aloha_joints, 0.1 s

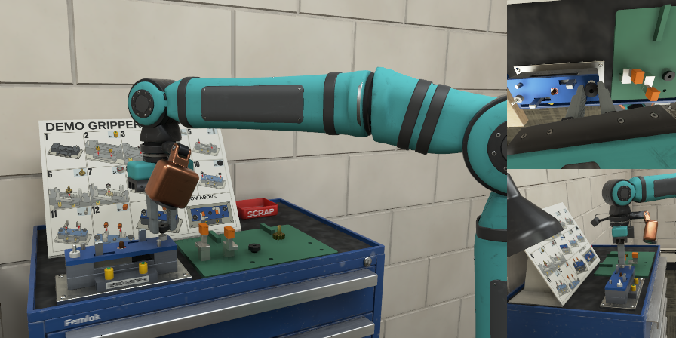R joints -28 0 91 0 89 -152, 585 274 79, 0 0 -100, -1 -100 0, 23. Camera -133 594 323, 79 -58 -18, -59 -81 1
[-0.481, -0.007, 1.591, 0.002, 1.558, -2.646, 0.21]

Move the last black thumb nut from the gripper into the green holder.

[-0.481, -0.005, 1.577, 0.001, 1.569, -2.640, 0.00]
